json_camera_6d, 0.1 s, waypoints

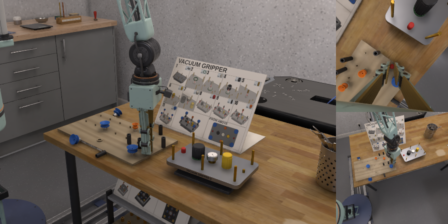R -73 122 1339, 0 93 37, -23 36 -90, 15. Base. Camera 650, 0 -93 -37
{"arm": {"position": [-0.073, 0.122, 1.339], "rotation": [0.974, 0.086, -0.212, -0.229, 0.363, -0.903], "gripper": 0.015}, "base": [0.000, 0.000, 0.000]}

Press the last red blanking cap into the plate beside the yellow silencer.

{"arm": {"position": [-0.073, 0.121, 1.339], "rotation": [0.973, 0.083, -0.213, -0.229, 0.364, -0.903], "gripper": 0.007}, "base": [0.000, 0.000, 0.000]}
